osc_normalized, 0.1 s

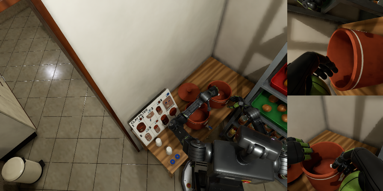R 486 -18 259, 17 61 -77, 96 -28 -1, 52, tips 15 13 124, 21 80 126, 4 80 125, -13 81 122, -27 83 109. L 587 122 200, 53 23 -82, -40 92 0, 52, tips 15 -13 124, 21 -80 125, 4 -80 125, -13 -81 122, -28 -83 109. Base. Camera -229 329 1645, 44 20 -88, 18 -98 -13

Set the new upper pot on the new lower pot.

[0.077, 0.030, 0.009, 0.004, -0.018, -0.115, -0.09, 0.000, 0.000, 0.000, 0.000, 0.000, 0.000, 0.000, 0.000, 0.000, 0.000, 0.000, 0.000, 0.000, 0.000, 0.000, 0.000, 0.000, 0.000, 0.000, 0.000, 0.000, -0.09, 0.000, 0.000, 0.000, 0.000, 0.000, 0.000, 0.000, 0.000, 0.000, 0.000, 0.000, 0.000, 0.000, 0.000, 0.000, 0.000, 0.000, 0.000]
